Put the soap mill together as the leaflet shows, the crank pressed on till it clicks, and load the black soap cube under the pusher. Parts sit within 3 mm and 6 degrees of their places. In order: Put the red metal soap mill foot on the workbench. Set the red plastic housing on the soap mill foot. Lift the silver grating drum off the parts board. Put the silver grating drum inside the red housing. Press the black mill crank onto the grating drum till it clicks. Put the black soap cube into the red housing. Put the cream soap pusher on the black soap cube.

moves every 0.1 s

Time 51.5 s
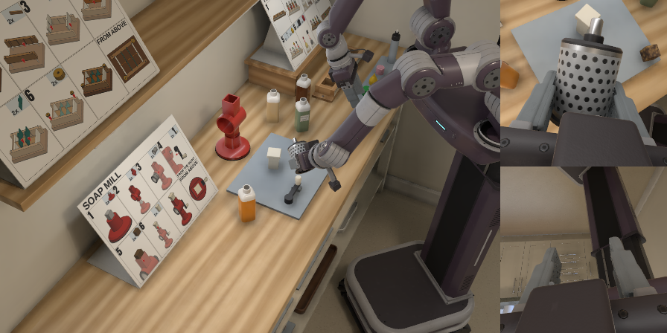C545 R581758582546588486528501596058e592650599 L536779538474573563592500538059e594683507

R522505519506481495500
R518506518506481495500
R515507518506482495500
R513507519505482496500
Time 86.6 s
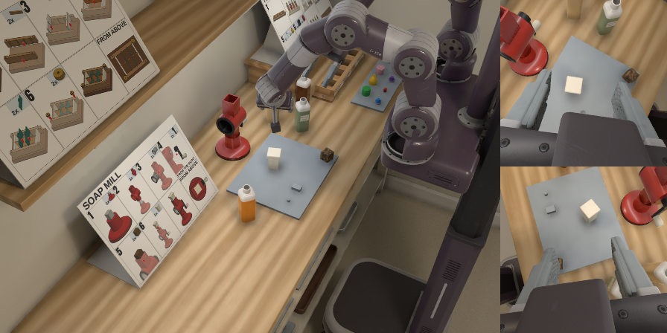C545 R549757604454576454422490562062e610656610 L519757574511576564599500483072e554659521

hold
R502498498 L502498498
L502499498
hold
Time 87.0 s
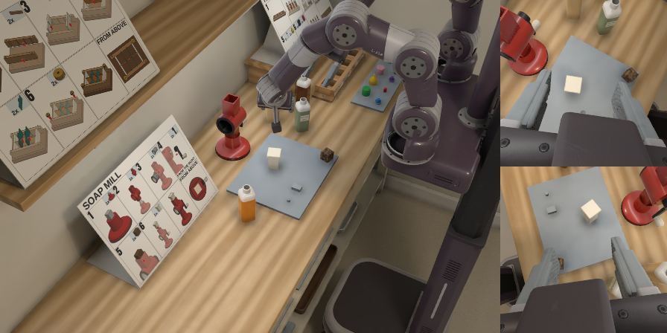C545 R549756603454576454422490561062e610656609 L519757573510576564599500483072e554659521

hold
hold
hold
R502500499e500502500 L501500499e499501500
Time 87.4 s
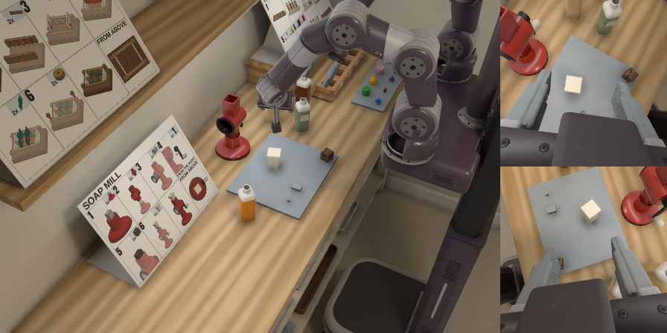C545 R549756603454576454422490561062e610656609 L519757573510576564599500483072e554659521

R502505499e500506500 L501505499e499505500
R501511500e499512501 L501511500e498511500
R501518500e497517502 L501518500e497517501
R501518500e497518501 L501518500e498517501
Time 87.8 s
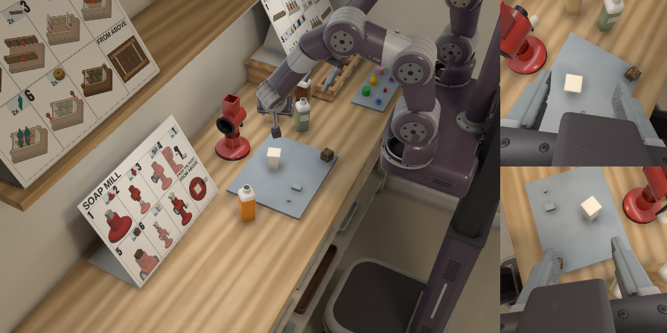C545 R549761603454576454422490561062e610660610 L519762573511576564599500483072e553663521

R501516499e499516500 L501516499e499516500
R501514499e499515500 L501514499e500515500
R502513499e500515500 L501513499e500515500
R501514500e500515500 L501513500e500515500
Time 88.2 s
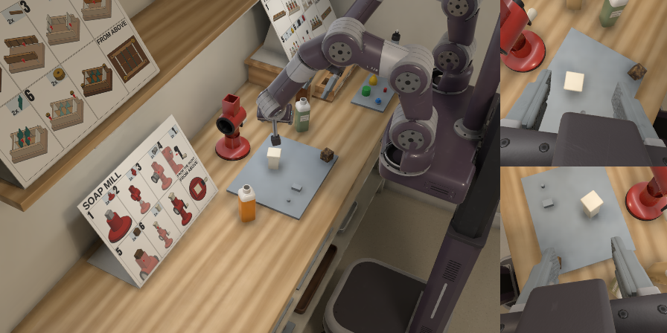C545 R549768603454576454422490561062e609666610 L519769573511576564599500483072e553670521

R501514500e500516500 L501514500e500515500
R501515500e499516500 L501515500e499516500
R501515500e499516500 L501515500e499516500
R501514499e499515500 L501514500e500515500
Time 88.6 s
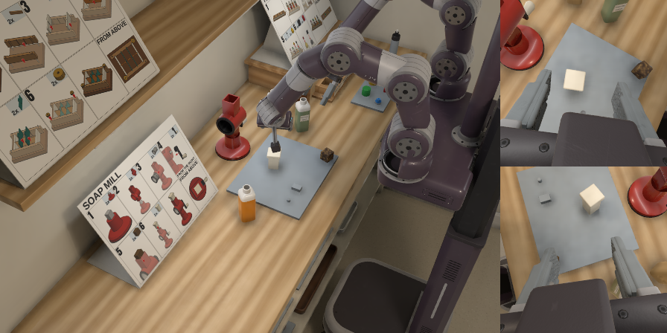C545 R549775603454576454422490561062e609673610 L519776573511576564599500483072e553676521

R501514499e499515500 L501514499e500515500
R501513499e500515500 L501513499e500514500
R501514500e500515500 L501514499e500515500
R501513500e500515500 L501513500e500515500
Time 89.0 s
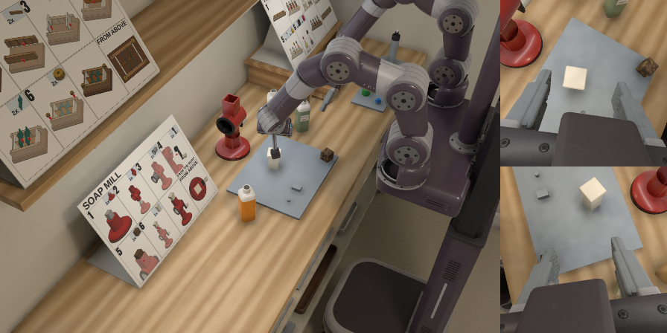C545 R549781603454576454422490561062e609679610 L519782573510576564599500483072e553682521

R501515500e499516500 L501514500e499515500
R501514500e499515501 L501514500e500515500
R501514499e499515500 L501515500e499515500
R501513499e500514500 L501513500e500514500
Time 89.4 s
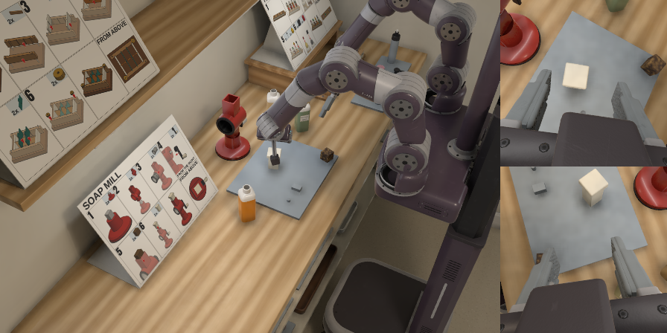C545 R549787603454576454422490561062e609685610 L519788573511576564599500483072e553689521

R501513500e500514500 L501512499e500514500
R501513500e500514500 L501513499e500514499
R501513500e500515500 L501514500e500515500
R501514499e500515500 L501514500e500515500
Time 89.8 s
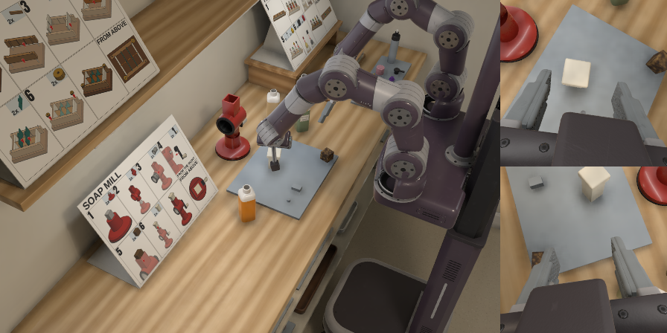C545 R549793603454576454422490561062e609691610 L519794573511576564599500483072e553695521

R501512499e500514500 L501512500e501513500
R501508499e502510499 L501507499e502510499
Re502505499 Le502505499
Re501502500 Le501502499
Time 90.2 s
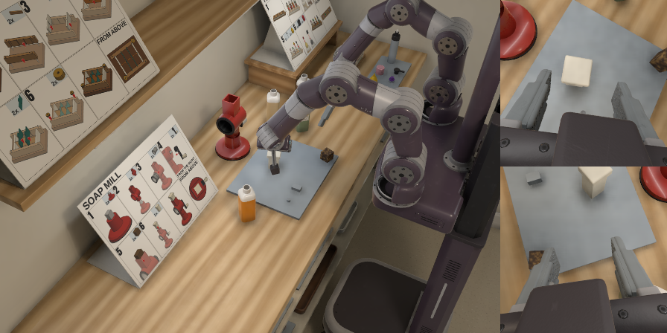C545 R549796603454576454422490561062e610695609 L519797573510576564599500484072e554699521

R501499500
L501500500
hold
R509503496499501499500
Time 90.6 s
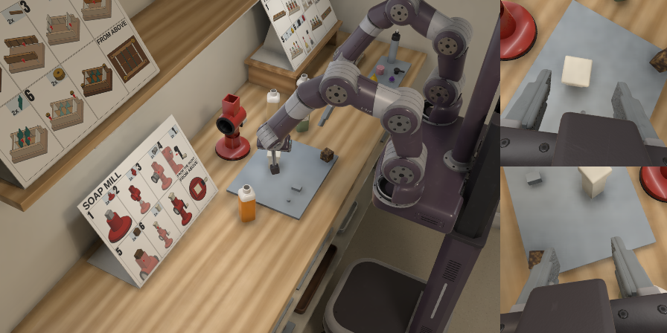C545 R549796603454576454422490562062e610695609 L519797573511576564599500483072e554699521

R525509488497503497500
R536514481496504496500
R539516478496504496500
R532520479497504496500
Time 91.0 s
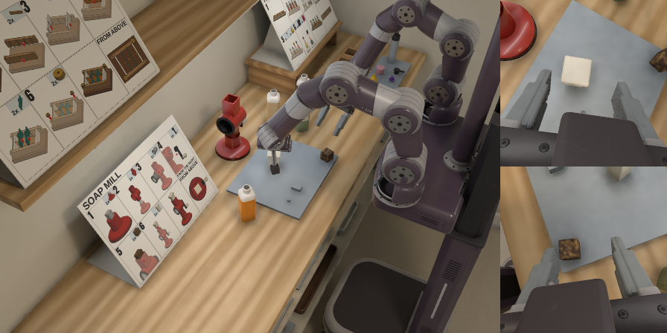C545 R563802596455576453425497566062e614696607 L519797573511576564599500483072e554699521

R517525482498503497500
R505525486499501498500
R499519490
R499511494
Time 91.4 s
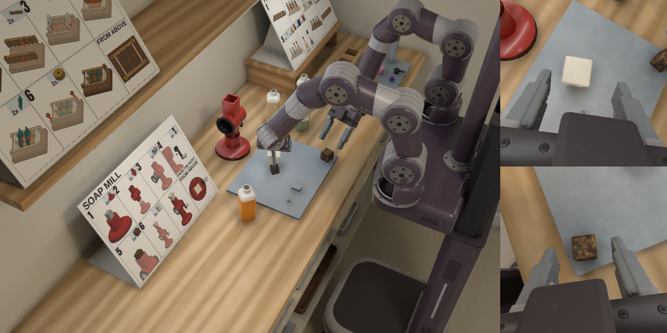C545 R565811591456577453426500568062e612702607 L519797573511576564599500483072e554699521

hold
R501500499500500500500
hold
R500499500
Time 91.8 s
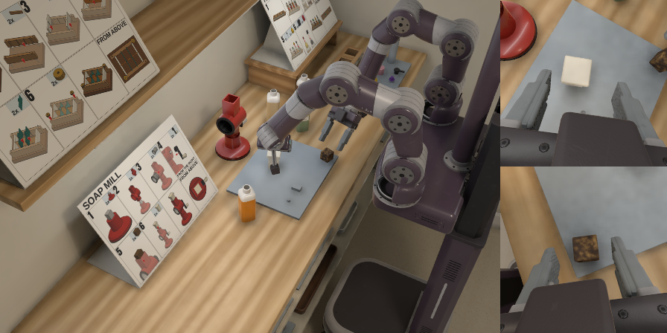C545 R565812590457577453426500568062e611703607 L519797573510576564599500483072e554699521

hold
R499504498500501500500e494503501 Le501500500
R495513494500504500500e491510498
R494516493500504500500e494515495 Le499500501
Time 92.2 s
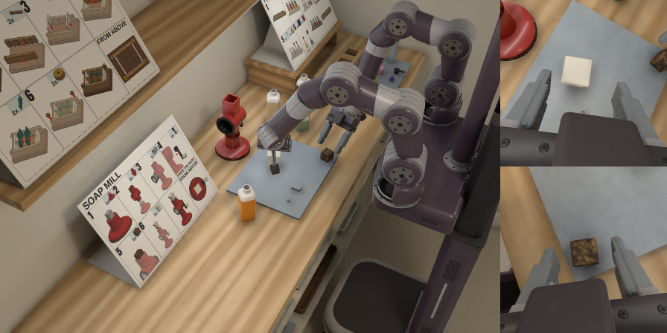C545 R563816589455577454428500570062e609705606 L519797573510576564599500483072e554699521

R496513494e498513494
R498507495500501501500e500509496 Le498500500
R499505497
R499501499
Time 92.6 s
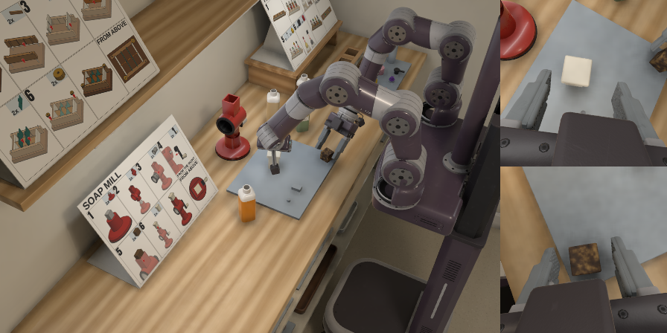C545 R562819587454576454429500571062e609709605 L519797573510576564599500483072e554699521

hold
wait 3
R500500500
hold
hold
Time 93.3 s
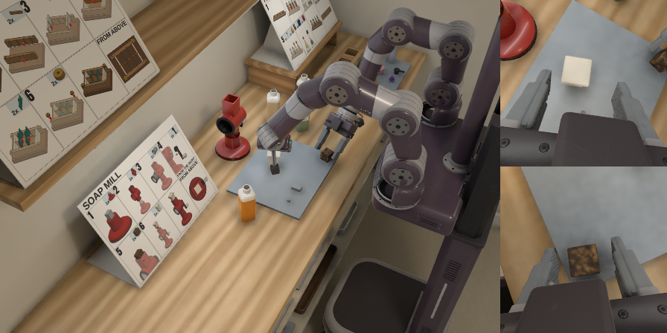C545 R561819587454576454429500571062e608709605 L519797573510576564599500483072e554699521

hold
R501500500500500500460
R501500500500500500460
R501499500500500500460
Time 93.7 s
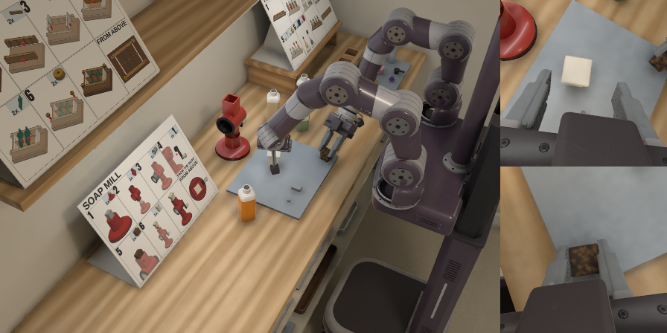C545 R561819587454576454429500571032e608709605 L519797573511576564599500483072e554699521

R501499499500500500490
R501499499500500500490
R501499500500500500490
R501499500
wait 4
R501489500 L498511506500499500500
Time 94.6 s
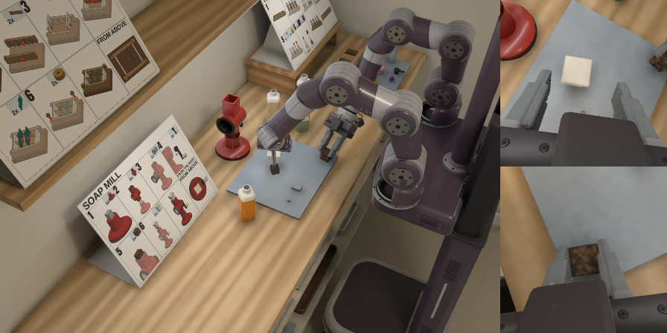C545 R562819587454576454429500571032e608709605 L519797573510576564599500484072e554699521

R502478500 L496521511500498500500
R501472500 L498520511
R500474498 L501511507
R500482498 L502504503
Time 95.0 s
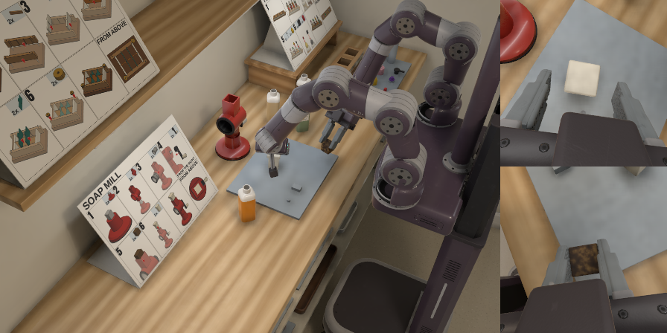C545 R562809587454577455430500571032e613701603 L518804577510576564599500485072e551704524

hold
hold
hold
hold
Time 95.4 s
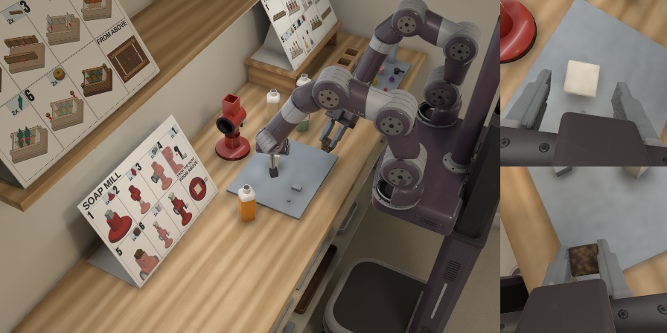C545 R562808587454576454429500571032e613700602 L518804577510576564599500485072e551705524

L501499500
L500499501
hold
hold
hold
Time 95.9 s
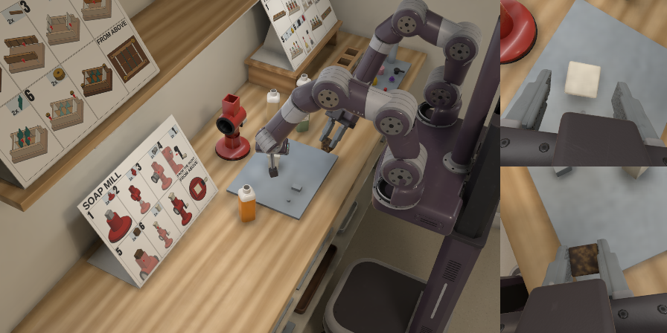C545 R562808587454576454429500571032e614700602 L518804577510576564599500485072e551705525

L502508506499499500500
L504517512
L504518512
L503512508
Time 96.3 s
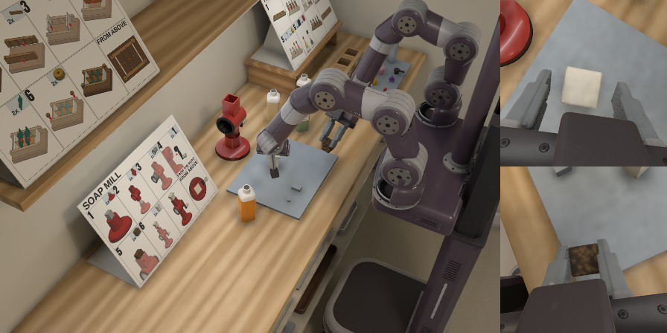C545 R562808587454576455429500571032e614700602 L518810581509577563599500486072e549709528

L502506504
L502503502
L501501501
hold
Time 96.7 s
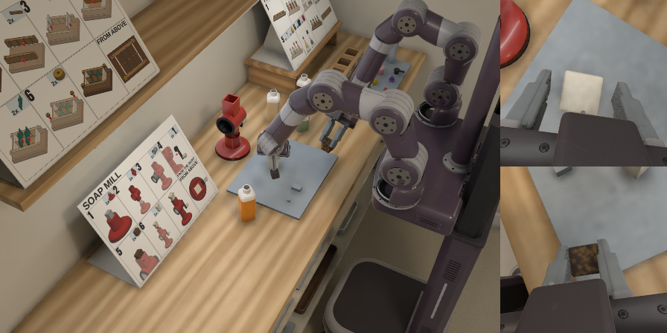C545 R562808587454576454429500571032e614700602 L519812583509577563599500486072e549710529

hold
hold
L501499500500500500460
L501499500500500500460
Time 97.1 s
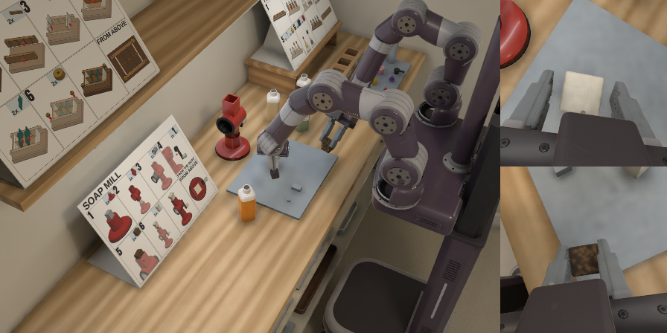C545 R562808587454576454429500571032e614700602 L519812583509577563599500486052e549710529

L501499500501500500460
L501499499501500500460
L501499499500500500490
L501499499500500500490
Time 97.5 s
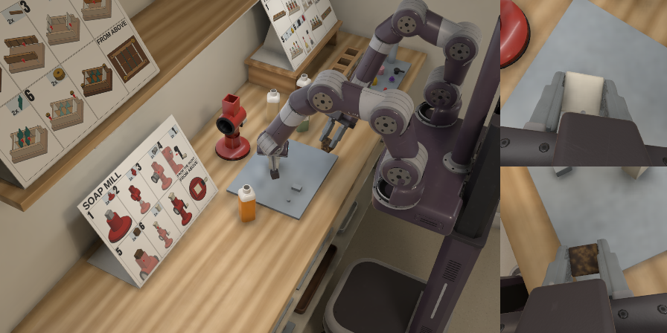C545 R562808587454576454429500571032e614700602 L519812583509577564599500486043e549710529

L501499500500500500490
hold
hold
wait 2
R483486503500505500500 L499481499500499500500
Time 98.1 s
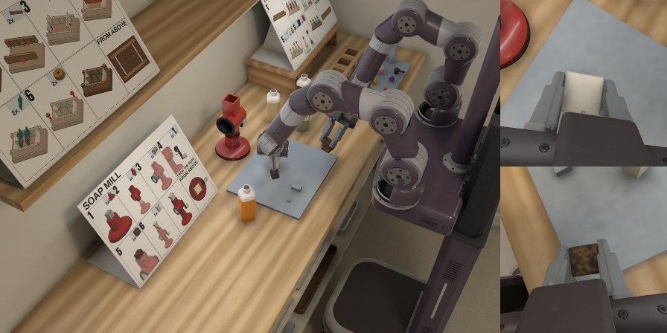C545 R561808587454577455430500571032e614700602 L519812583509577564599499486043e549710529

R465473507500510500500 L495463497499497500500
R457466508501512500500 L484459492496492500500
R457465507500513501500 L473464487494487499500
R457465507500513501500 L466470485494484498500
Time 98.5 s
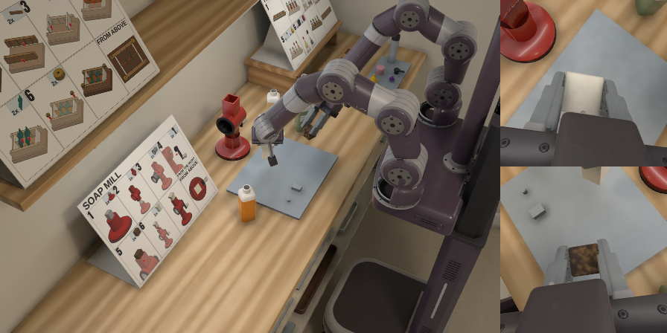C545 R545796590448577463442500581032e612694599 L512797580503579561600499497043e553700525

R456465508500513501500 L463473484493483498500
R456464508500513501500 L463474483493482499500
R457464508500513500500 L463474483492481499500
R458464508500513500500 L464474483492481499500
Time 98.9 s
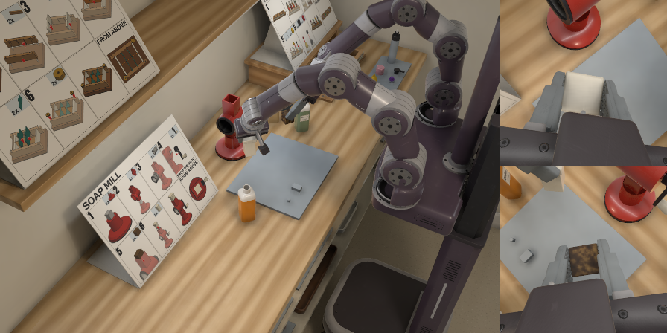C545 R524780594442577474460500591032e609689597 L495785572489586550597497526043e553694523

R457464507500513501500 L464475483493482499500
R456465507500515501500 L464475483493482500500
R456467508500516501500 L464474482492482499500
R459471509500518501500 L464473482492481499500
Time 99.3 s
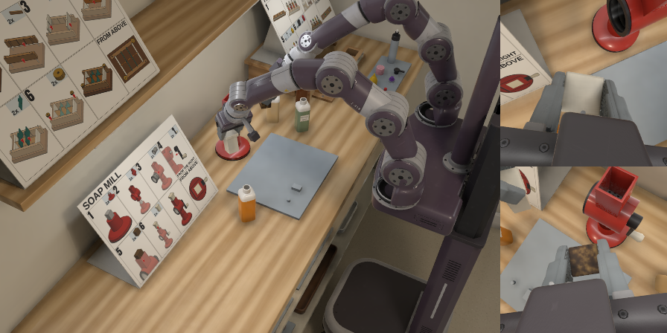C545 R508768596438577485477500597032e602686595 L482777565481590539589499546043e551693522

R462476508500519501500 L467473483493482499500
R467482508500519501500 L479482489495488500500
R471488509500519501500
R477493509500520501500
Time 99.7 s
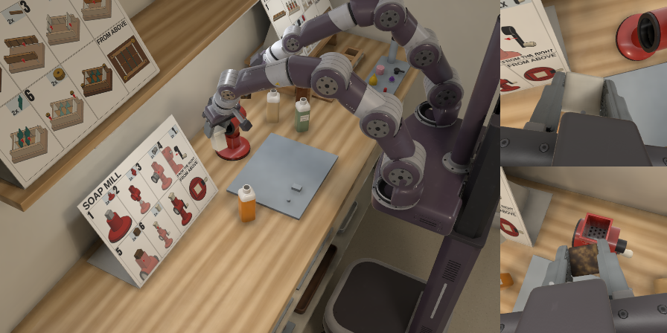C545 R492760600436577504506500600032e595690592 L472770561476593529579502561043e549693523

R482498510500520500500
R485500510501520500500
R486502510501519500500
R485502509500519501500
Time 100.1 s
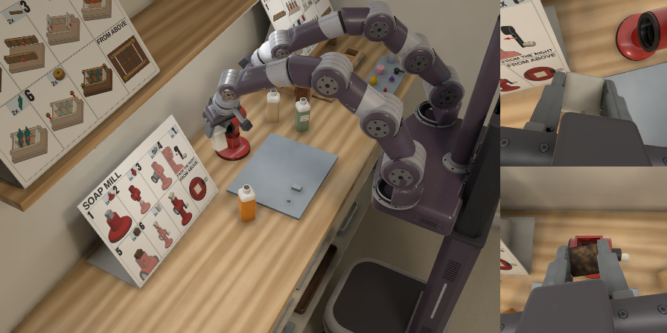C545 R485760603439577520530499595032e587696589 L472770561476593529579502561043e549693523

R486502509500518501500
R493502506501512500500
R500501503501505500500
hold
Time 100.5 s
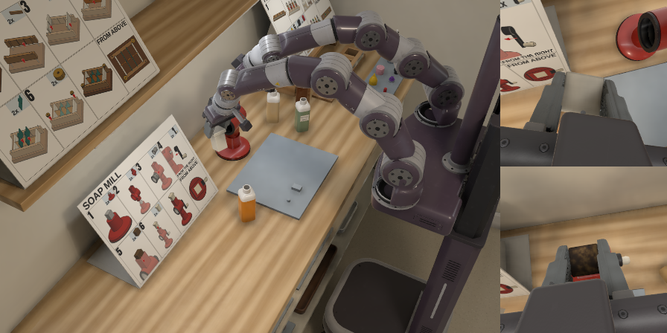C545 R481761605443576530547499589032e582702588 L472770561476593529579502561043e549693523

hold
hold
hold
hold
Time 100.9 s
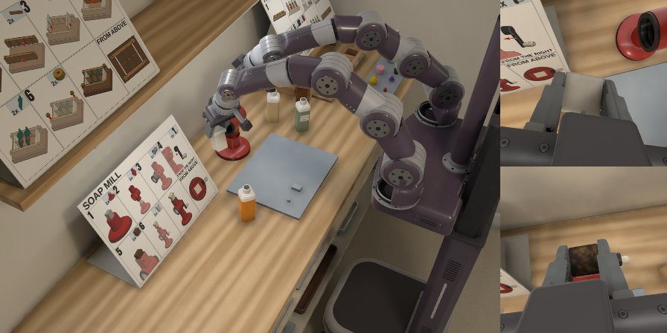C545 R481761605443577530546499589032e582702588 L472770561476593529579502561043e549693523

R502500501
hold
hold
hold
R502505501
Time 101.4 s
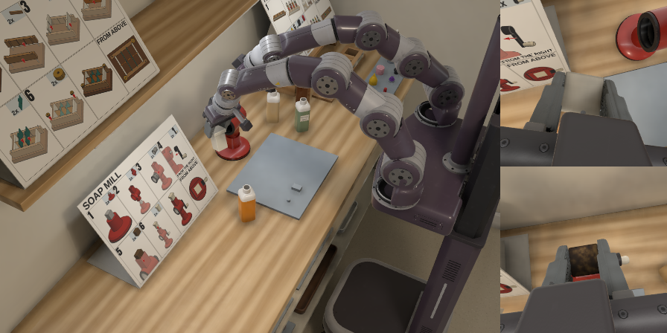C545 R481761606443577530546499589032e582702588 L472770561476593529579502561043e549693523

R501510501499501500500
R501511501
R501507501
hold
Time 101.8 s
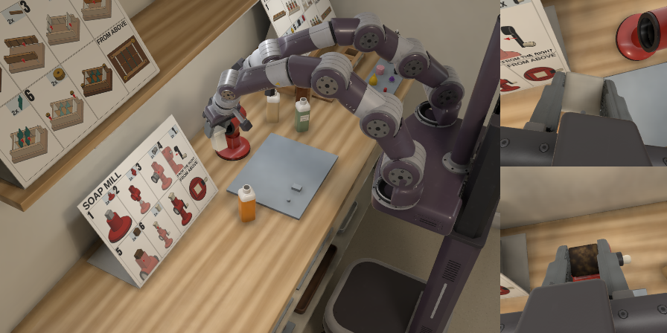C545 R481765606444577530547500588032e581703588 L472770561476593529579502561043e549693523

hold
hold
R502499500
hold
R502500499
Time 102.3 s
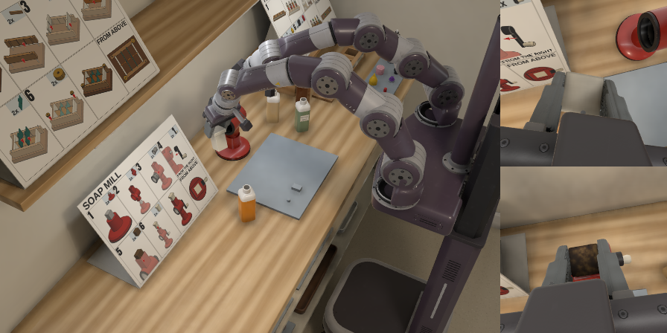C545 R481766606444577530547500588032e581703588 L472770561476593529579502561043e549693523

R503500499500500501500
R503501499
R503502500
R502504500
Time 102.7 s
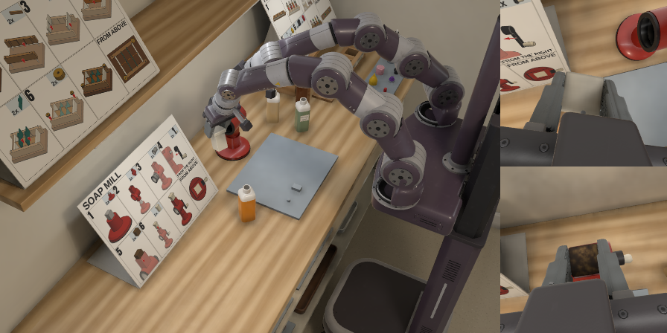C545 R481767605443576530547500588032e581703588 L472770561476593529579502561043e549693523

R502504500
R502505500
R502508500
R501499501
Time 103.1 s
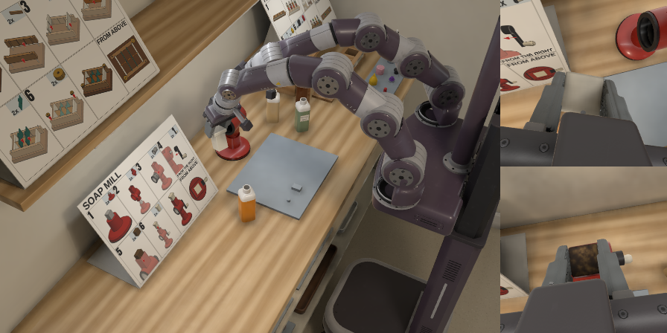C545 R482767605443576531547500588032e581703588 L473770561476593529579502561043e549693523

hold
R500499501500500500500
hold
hold
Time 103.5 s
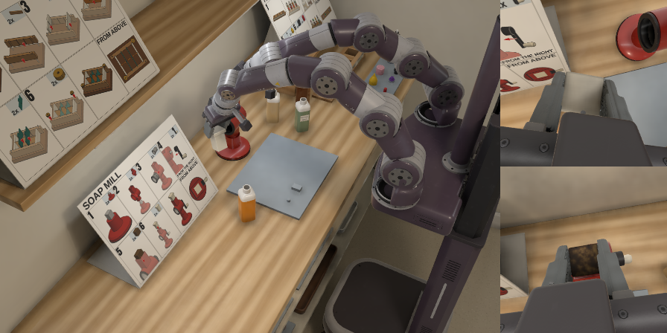C545 R481767606443576530547500588032e581703588 L472770561476593529579502561043e549694523

hold
R502499500
R502500500
R501500499500499500500
R501501498500498500500
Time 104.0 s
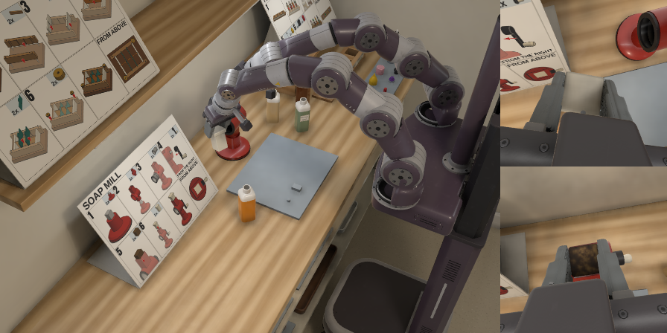C545 R481767605443576530547500588032e581703588 L472770561476593529579502561043e549693523

R502501498499499500500
R504501499499501500500
R505501500500502500500
R504501502500503500500
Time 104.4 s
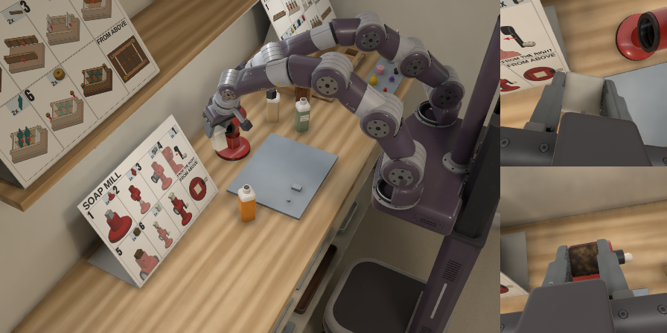C545 R482767605443576530547500588032e582703587 L472770561476593529579502561043e549693523

R502501503
R500501503500502500500
R499502502500501500500
R499502501500499500500
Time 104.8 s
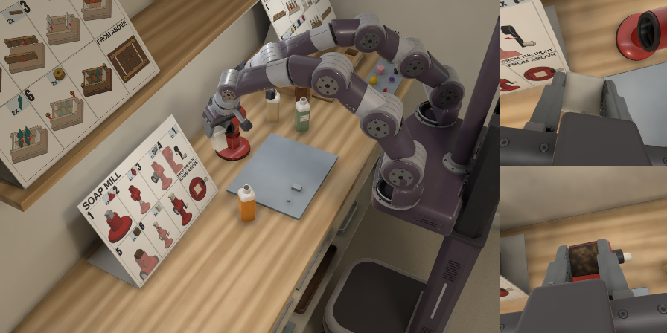C545 R482767605444576532549500587032e581703587 L472770561476593529579502561043e549693523

R500502500500498500500
R501502499500497500500
R502503500
R503503501500500500500
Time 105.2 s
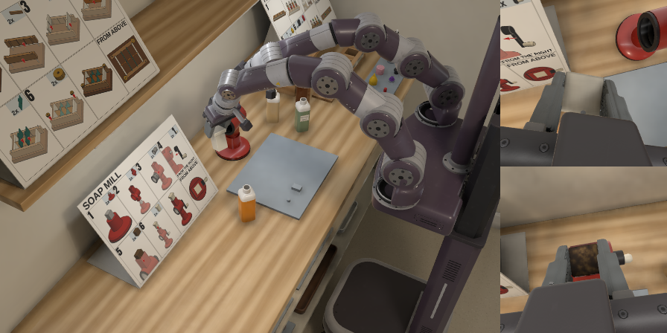C545 R482767605443576530547500589032e581703588 L472770561476593529579502561043e549694523

hold
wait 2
R501504501
R501506501
R502508501
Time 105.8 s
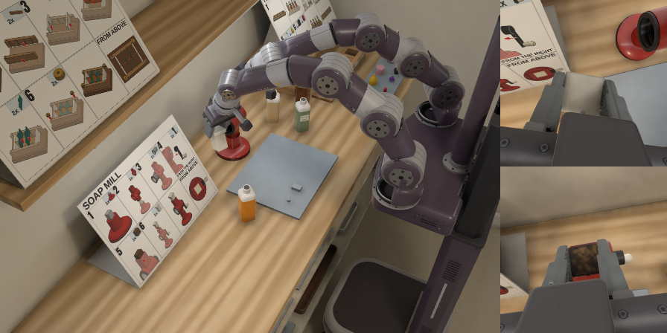C545 R482767605443576531547500588032e581703587 L472770561476593529579502561043e549694523

R502510501
R501499501500500500500
hold
hold
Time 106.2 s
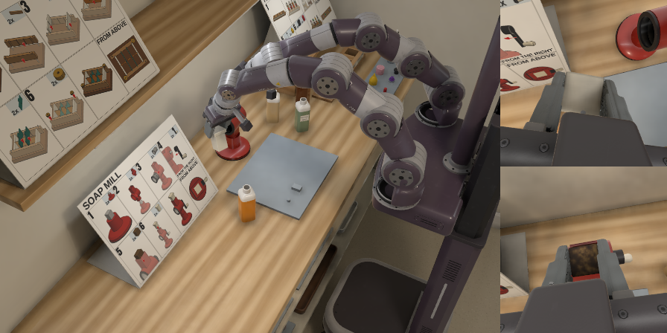C545 R482767605443576531547500588032e582703587 L472770561476593529579502561043e548694523

hold
R503499500500500500500
hold
hold
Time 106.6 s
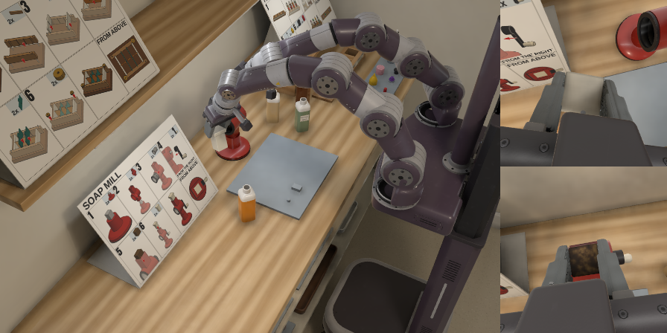C545 R482767605443576531547500588032e582703587 L472770561476593529579502561043e549693523

R501500501
R500500501499500499500
hold
R499501499500498500500
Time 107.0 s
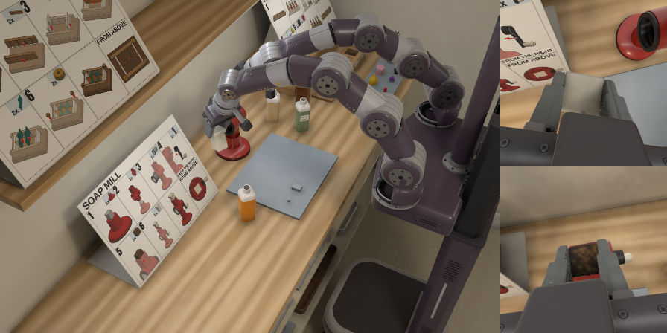C545 R481767605444577530547500588032e581704588 L472770561476593529579502561043e549693523

R501501499
R503501499500500500500
R504501500499502500500
R504501502499503500500
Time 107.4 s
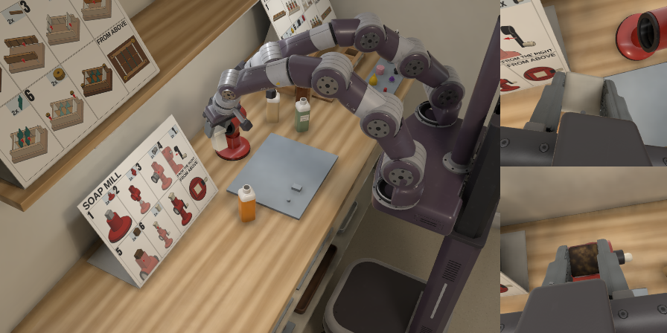C545 R482767605444577530546500589032e581703588 L472770561476593529579502561043e549693523

R503501503500503500500
R501501504
R499501503
R498501502
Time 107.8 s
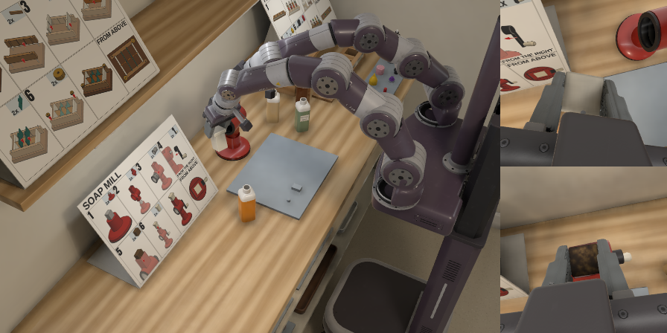C545 R482767606445577531549500587032e581704588 L472770560476593529579502561043e549693523

R499502500500499500500
R501501498500497500500
R503499497
R504499499
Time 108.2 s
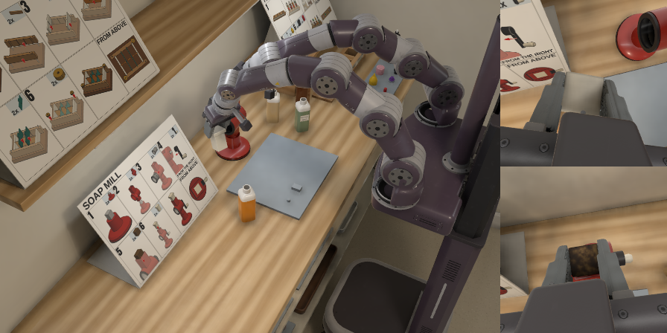C545 R481768605444577530547500588032e581704588 L472770561476593529579502561043e549693523

R503500500500501501500
hold
hold
hold
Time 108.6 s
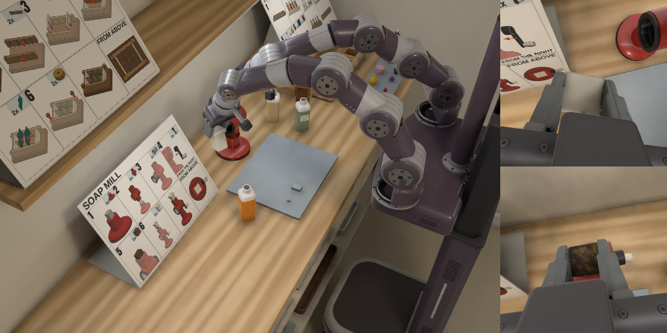C545 R481768605444577531547500588032e581704587 L472770561476593529579502561043e549693523

hold
hold
R502498500
R502497500
hold
hold
R502499500
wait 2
R502501500
